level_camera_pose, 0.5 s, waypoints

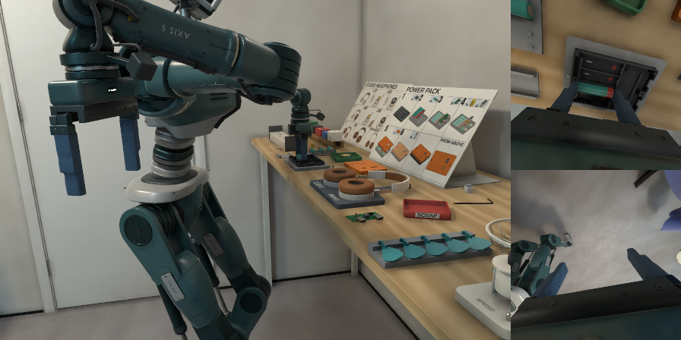R -202 124 515, 0 100 0, -27 0 -96, 110. L 156 314 1456, 0 100 0, 17 0 -99, 64. Base. Camera 1200, -1 24 97, 100 4 0
R450531379500600500473500404110 L539578614500600500517500401064 B500500500

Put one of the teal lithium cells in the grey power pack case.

L539580614499600501517501401054
